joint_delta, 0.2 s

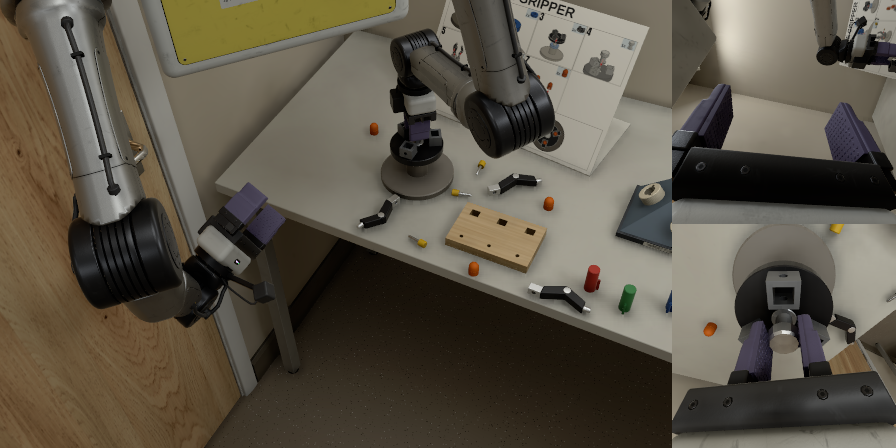R joints -25 9 -1 105 8 -79 101, 225 -278 129, 0 0 -100, -99 13 0, 28. L joints -57 1 -4 92 123 -91 105, -28 69 290, 38 -84 37, 37 -23 -90, 94. Torso joints 684. Base. Camera -833 138 1100, 66 -15 -73, -30 -95 -9

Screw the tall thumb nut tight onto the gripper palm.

R504408583500451490665489 B500500500
